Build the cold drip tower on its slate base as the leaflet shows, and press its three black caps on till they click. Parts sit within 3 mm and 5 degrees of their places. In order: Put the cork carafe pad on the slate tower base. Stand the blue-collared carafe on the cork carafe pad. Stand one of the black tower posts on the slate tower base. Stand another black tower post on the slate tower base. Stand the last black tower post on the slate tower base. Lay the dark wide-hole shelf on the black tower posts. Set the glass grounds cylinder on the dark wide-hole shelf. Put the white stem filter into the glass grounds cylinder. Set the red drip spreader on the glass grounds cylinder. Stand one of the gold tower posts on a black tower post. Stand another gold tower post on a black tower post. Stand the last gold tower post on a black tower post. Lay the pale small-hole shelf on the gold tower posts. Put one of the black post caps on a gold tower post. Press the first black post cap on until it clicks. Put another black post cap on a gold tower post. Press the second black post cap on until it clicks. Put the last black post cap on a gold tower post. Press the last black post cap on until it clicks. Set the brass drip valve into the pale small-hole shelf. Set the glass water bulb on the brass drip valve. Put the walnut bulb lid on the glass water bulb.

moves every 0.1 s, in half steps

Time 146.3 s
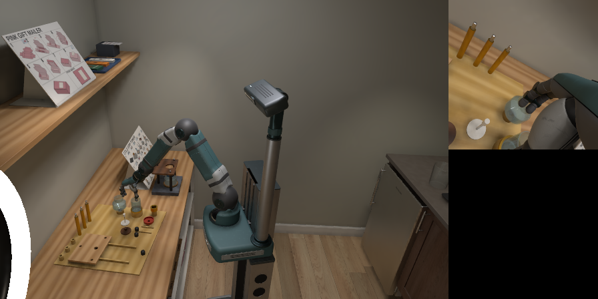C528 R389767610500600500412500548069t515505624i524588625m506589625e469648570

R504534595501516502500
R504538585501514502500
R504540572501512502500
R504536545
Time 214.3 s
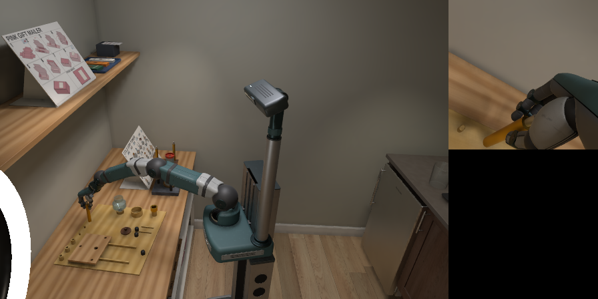C528 R329787610500600500406500534013t515531625i524559625m506558626e434701575

Ri500495500
Rt500506499i500499500m500497499
Rt501513496i499497498m500494497
Rt501516496i499496498m500493497
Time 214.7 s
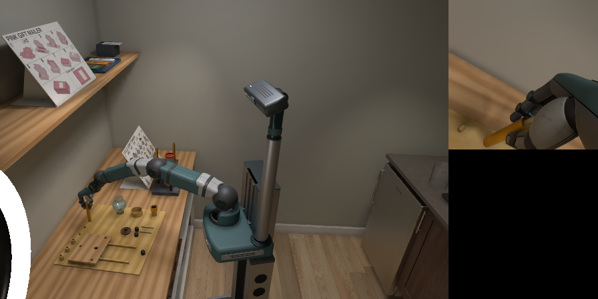C528 R329787609500600500406500534011t515532624i524558626m506558625e434701575

Rt501514496i499495498
Ri499494498
hold
hold
R500478500
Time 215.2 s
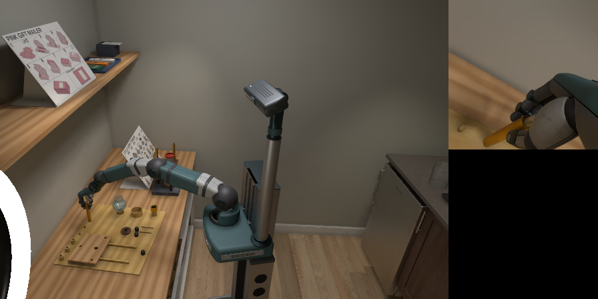C528 R329787610500600500406500534010t516533624i524558625m506558625e434701575

R504456502
R526438518500504500500
R549434536500508500500i498493497
R563430548500510500500t501515495m499492496
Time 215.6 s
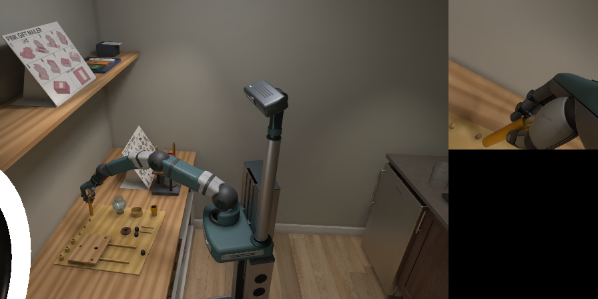C528 R334776613499600500407499536010t516533624i524557625m506558626e438689576

R570434550499510498500t501517495i498492497m499491496
R571436552499512498500t501517494
R571438554500512500500m500491496
R573442558502512499500i498491497
